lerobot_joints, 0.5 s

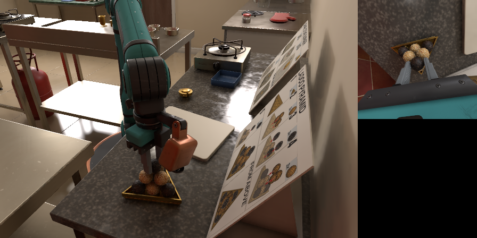R joints 0 -1 105 0 77 -36, 641 2 86, 0 0 -100, -59 80 0, 34. Camera 1147 -57 528, -82 20 -53, 25 97 -2
{"j1.pos": -0.1, "j2.pos": -1.1, "j3.pos": 104.5, "j4.pos": 0.2, "j5.pos": 76.6, "j6.pos": -36.4, "grip.pos": 31}

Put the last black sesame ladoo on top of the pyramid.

{"j1.pos": 0.0, "j2.pos": -1.0, "j3.pos": 104.5, "j4.pos": 0.2, "j5.pos": 76.4, "j6.pos": -36.5, "grip.pos": 41}
